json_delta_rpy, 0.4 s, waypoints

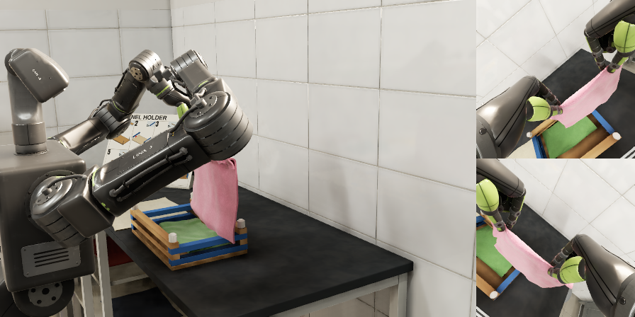R 425 -62 304, -3 14 -99, 98 20 0, 0, tips 15 37 125, 16 53 126, 6 45 63, -10 43 56, -22 42 51. L 424 77 304, -3 -14 -99, -98 21 0, 0, tips 15 -42 126, 16 -58 127, 7 -45 63, -10 -43 56, -22 -42 51. Base. Camera -138 -1168 549, 47 85 -21, 87 -49 -3

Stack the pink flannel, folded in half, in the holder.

{"right": {"position": {"x": -2.2, "y": -132.5, "z": -18.7}, "rotation": {"roll": -0.2, "pitch": 0.1, "yaw": 0.0}, "thumb": {"thumb_x": 0.9, "thumb_y": 12.1, "thumb_z": -3.9}, "index": {"index_x": 1.8, "index_y": -11.6, "index_z": -4.0}, "middle": {"middle_x": 0.0, "middle_y": -0.5, "middle_z": 0.3}, "ring": {"ring_x": -0.2, "ring_y": -0.3, "ring_z": 0.2}, "little": {"little_x": 0.6, "little_y": -0.6, "little_z": 0.2}}, "left": {"position": {"x": -3.5, "y": -131.9, "z": -19.5}, "rotation": {"roll": -0.1, "pitch": -0.1, "yaw": 0.0}, "thumb": {"thumb_x": 1.2, "thumb_y": -14.4, "thumb_z": -4.7}, "index": {"index_x": 2.1, "index_y": 14.6, "index_z": -4.9}, "middle": {"middle_x": 0.0, "middle_y": 0.3, "middle_z": -0.1}, "ring": {"ring_x": -0.1, "ring_y": -0.2, "ring_z": -0.3}, "little": {"little_x": 0.5, "little_y": 0.2, "little_z": 0.5}}}
